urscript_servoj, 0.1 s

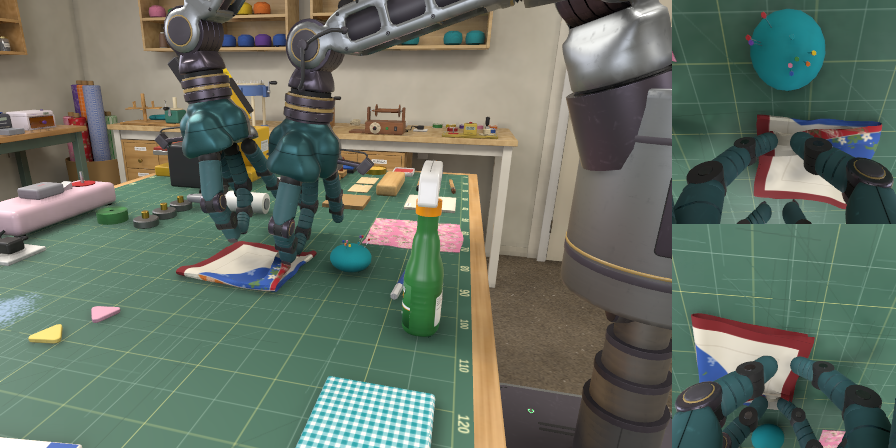R joints 43 42 -42 90 31 49 81, 252 -822 59, -1 15 -99, -100 -8 0, 16, tips 0 -23 232, 37 161 210, 0 21 234, -37 164 207. L joints -54 104 50 45 -69 65 -84, 264 -701 31, 0 -14 -99, 100 -2 0, 16, tips 0 23 232, 37 -164 207, 0 -21 235, -37 -164 206. Torso joints 232. Camera 1010 -418 336, -92 -25 -31, -26 97 0
servoj([0.7581, 0.7333, -0.7388, 1.5671, 0.5497, 0.8543, 1.4155]) # right
rq_move(234) # right
set_thumb([0.000, -0.023, 0.232]) # right
set_index([0.037, 0.161, 0.210]) # right
set_middle([0.000, 0.021, 0.234]) # right
set_ring([-0.037, 0.164, 0.207]) # right
servoj([-0.9476, 1.8116, 0.8813, 0.7879, -1.1994, 1.1261, -1.4730]) # left
rq_move(235) # left
set_thumb([0.000, 0.023, 0.232]) # left
set_index([0.037, -0.164, 0.207]) # left
set_middle([0.000, -0.021, 0.235]) # left
set_ring([-0.037, -0.164, 0.206]) # left
set_torso([0.232])

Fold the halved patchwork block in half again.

servoj([0.7592, 0.7438, -0.7309, 1.5726, 0.5572, 0.8389, 1.4135]) # right
rq_move(233) # right
set_thumb([0.000, -0.024, 0.232]) # right
set_index([0.037, 0.165, 0.206]) # right
set_middle([0.000, 0.022, 0.235]) # right
servoj([-0.9475, 1.8125, 0.8805, 0.7884, -1.2001, 1.1245, -1.4725]) # left
rq_move(233) # left
set_thumb([0.000, 0.024, 0.232]) # left
set_middle([0.000, -0.022, 0.234]) # left
set_ring([-0.037, -0.164, 0.207]) # left
